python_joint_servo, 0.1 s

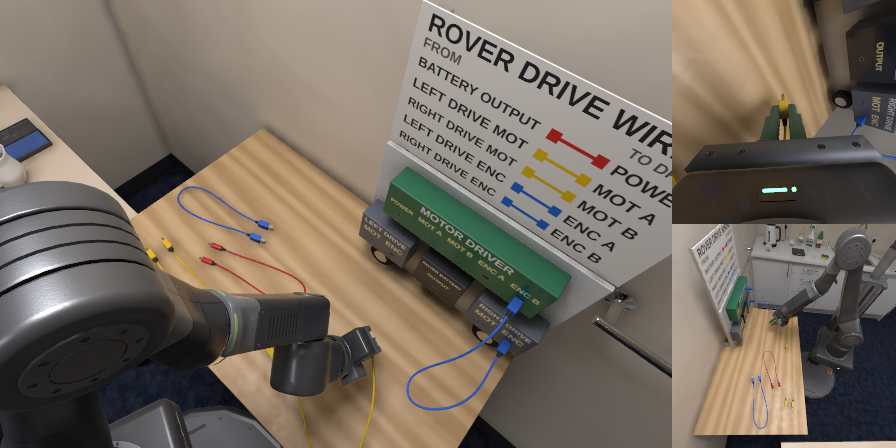R joints 83 36 108 47 -4 -126, 64 -485 87, 3 -62 -78, -9 -78 62, 12. Torso joints 452. Camera -67 -296 843, 45 -30 -84, -47 -88 6
arm.servo_j([1.446, 0.621, 1.893, 0.819, -0.069, -2.199])
arm.gripper.move(0.012)
torso.move(0.452)

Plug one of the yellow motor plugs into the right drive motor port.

arm.servo_j([1.394, 0.721, 1.871, 0.843, -0.458, -2.157])
arm.gripper.move(0.000)
